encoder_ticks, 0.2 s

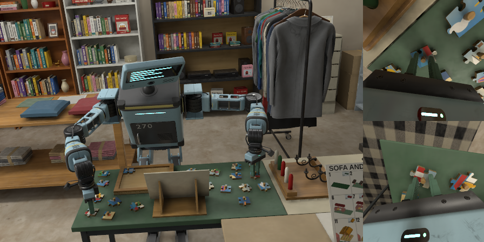R joints 115 25 -90 53 -93 84 -83, 670 -250 22, 0 0 -100, -93 -37 0, 26. L joints 116 87 -96 101 -93 78 -125, 422 541 22, 0 1 -100, 66 -75 0, 26. Torso joints 329. Base. Camera 1976 233 962, -93 -3 -38, -1 100 -6
3360,2337,1027,2657,985,3007,1100,26,3372,3039,954,3196,989,2939,628,26,329,0,0,2048

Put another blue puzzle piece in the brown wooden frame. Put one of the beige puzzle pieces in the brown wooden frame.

3360,2336,1027,2655,985,3008,1100,26,3372,3039,953,3195,988,2937,628,0,329,0,0,2048
